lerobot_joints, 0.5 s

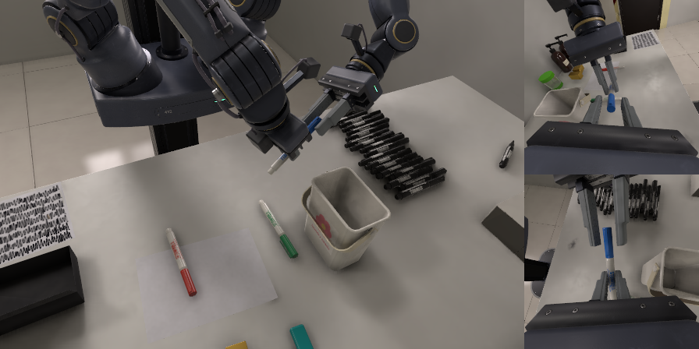R joints -33 51 -21 77 31 63 79, 511 58 134, -13 48 -87, 97 25 0, 13. L joints 16 30 5 104 51 52 33, 495 119 163, 22 -84 -50, -94 -5 -34, 34. Torso joints 430. Camera 885 -222 556, -58 36 -73, 45 89 7
{"right_j1.pos": -32.7, "right_j2.pos": 50.8, "right_j3.pos": -21.2, "right_j4.pos": 76.6, "right_j5.pos": 30.7, "right_j6.pos": 62.6, "right_j7.pos": 78.5, "right_grip.pos": 12, "left_j1.pos": 16.3, "left_j2.pos": 29.8, "left_j3.pos": 5.4, "left_j4.pos": 104.3, "left_j5.pos": 51.0, "left_j6.pos": 52.2, "left_j7.pos": 32.5, "left_grip.pos": 31, "t1.pos": 430.3}

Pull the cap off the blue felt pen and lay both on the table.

{"right_j1.pos": -32.7, "right_j2.pos": 50.8, "right_j3.pos": -21.2, "right_j4.pos": 76.6, "right_j5.pos": 30.7, "right_j6.pos": 62.6, "right_j7.pos": 78.5, "right_grip.pos": 0, "left_j1.pos": 16.6, "left_j2.pos": 29.3, "left_j3.pos": 5.2, "left_j4.pos": 104.3, "left_j5.pos": 50.7, "left_j6.pos": 52.9, "left_j7.pos": 32.7, "left_grip.pos": 0, "t1.pos": 430.3}
